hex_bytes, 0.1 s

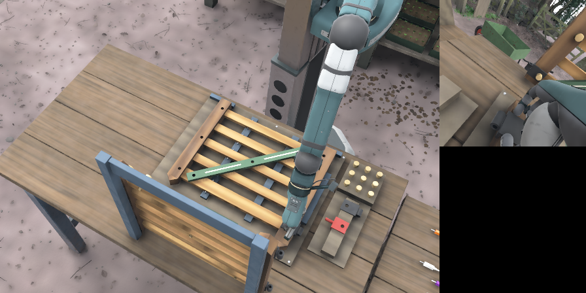R 220 1347 546, 11 99 -6, -51 1 -86, 22, tips 16 22 107, 17 72 108, 6 45 63. Base. Camera 1397, 0 85 53, 100 0 0

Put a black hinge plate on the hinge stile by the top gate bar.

800800800800800800EF9800800800800800800800800800800800800
